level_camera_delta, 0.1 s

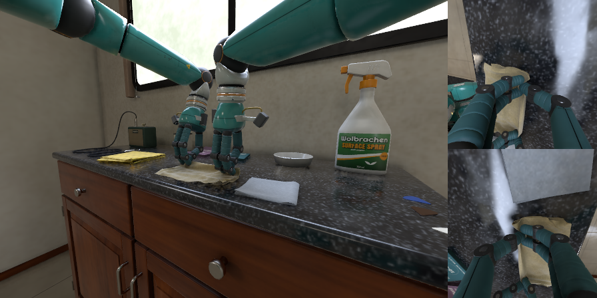R 12 100 393, -2 99 12, -54 9 -83, 0, tips 0 -4 142, 12 5 144, -12 5 144. L -102 98 475, -15 96 -23, 52 27 81, 0, tips 0 4 141, 12 -5 144, -12 -6 145. Head 33 8. Camera 940, 0 14 99, 100 0 0

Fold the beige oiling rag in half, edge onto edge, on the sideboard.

R500501502501500500500t500518489i500486492m500484492 L500502502500500500500t500483490i500516492m500517492
